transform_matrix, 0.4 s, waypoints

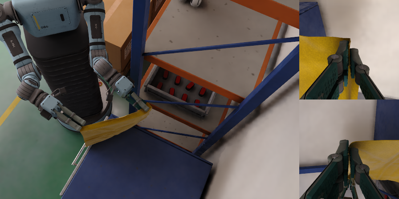R 658 4 1387, 76 63 -14, -11 -9 -99, 1. L 656 264 1359, 84 49 -23, 19 11 97, 1. Camera 1025 68 2367, -36 21 -91, 33 94 8
right matrix: 0.640 -0.111 0.761 0.658 -0.769 -0.089 0.633 0.004 -0.003 -0.990 -0.143 1.387; gripper: 0.001
left matrix: -0.505 0.195 0.841 0.656 0.863 0.113 0.492 0.264 0.001 0.974 -0.225 1.359; gripper: 0.001

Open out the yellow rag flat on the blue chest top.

right matrix: 0.359 -0.131 0.924 0.760 -0.933 -0.044 0.356 0.008 -0.006 -0.990 -0.138 1.298; gripper: 0.000
left matrix: -0.342 0.202 0.918 0.756 0.940 0.077 0.334 0.265 -0.003 0.976 -0.216 1.267; gripper: 0.000
